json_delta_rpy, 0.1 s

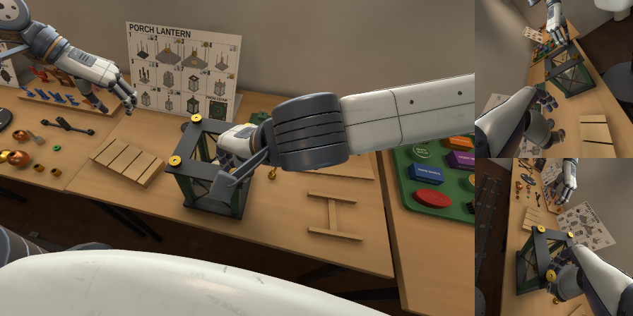R 332 71 985, -1 0 -100, 61 79 0, 19, tips 13 29 124, 24 65 125, 6 63 125, -10 41 58, -21 40 53. L 426 393 1004, 0 0 -100, -25 97 0, 44, tips 15 -17 124, 24 -77 125, 6 -76 125, -10 -40 66, -21 -39 59. Base. Head 14 55. Camera 120 16 1347, 56 14 -82, 24 -97 0

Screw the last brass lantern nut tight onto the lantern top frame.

{"right": {"position": {"x": 0.3, "y": -0.3, "z": -0.6}, "rotation": {"roll": -0.1, "pitch": 0.2, "yaw": -11.6}, "grip": 0.05}}
